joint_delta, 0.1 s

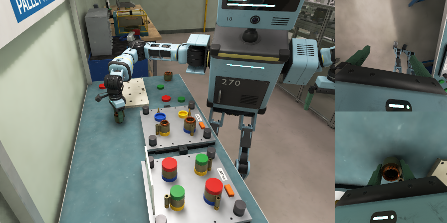R joints 106 96 -95 99 -91 79 -134, 349 -599 908, 0 0 -100, -67 -74 0, 47. L joints -5 123 46 123 121 -85 52, 373 294 1127, 0 0 -100, 0 -100 0, 110. Torso joints 443. Base. Camera 1223 -86 1589, -81 -22 -55, -27 96 0

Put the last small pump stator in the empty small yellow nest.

R508504521508503529511490 L501498500501499499500500 B500500500
